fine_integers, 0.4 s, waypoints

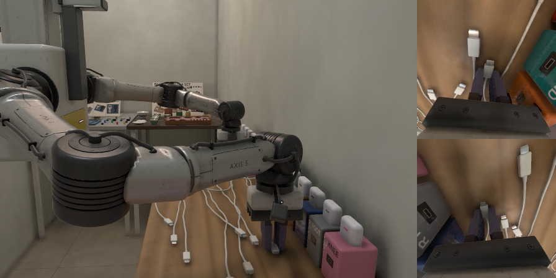R 562 -368 13, 0 -6 -100, -100 2 0, 13. L 564 223 17, 0 0 -100, 100 1 0, 15. Base. Camera 392 -934 333, 8 98 -21, 100 -8 1
56213,-36848,1307,21707,-22133,626,1271,56365,22292,1685,-22140,-22266,41,1523,0,0,0

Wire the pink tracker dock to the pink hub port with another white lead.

56179,-36844,2255,21685,-22121,632,0,56273,22299,2419,-22187,-22215,41,0,0,11,0
